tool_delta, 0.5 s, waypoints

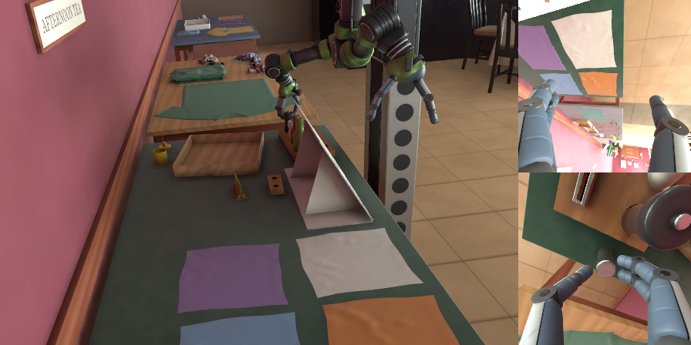R 81 665 1970, 0 100 0, -78 0 -62, 34, tips 0 -25 145, 12 26 146, -12 26 146. L 319 400 1121, -14 89 -44, 99 9 -12, 126, tips 0 75 145, 12 -74 147, -12 -74 147. Base. Camera 743, -3 42 90, 100 7 0

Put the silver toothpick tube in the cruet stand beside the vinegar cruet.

R499500511501500500505t500497501i500502501m500502501 L500500500500500500500 B500500500
